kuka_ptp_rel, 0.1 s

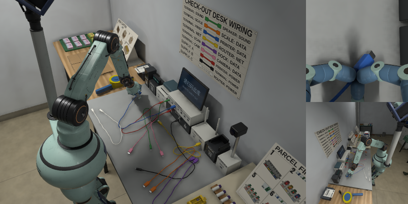R joints -39 52 103 48 -11 22, 488 371 27, 45 22 -87, 78 -58 25, 3, tips 0 -10 131, 7 4 129, -8 5 131. Torso joints 322. Base. Camera -78 -919 1112, 36 68 -63, 88 -47 0

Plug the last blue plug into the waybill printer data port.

PTP_REL {A1 -0.06, A2 -0.49, A3 0.18, A4 1.49, A5 0.18, A6 -1.46}
GRIP(0.0)
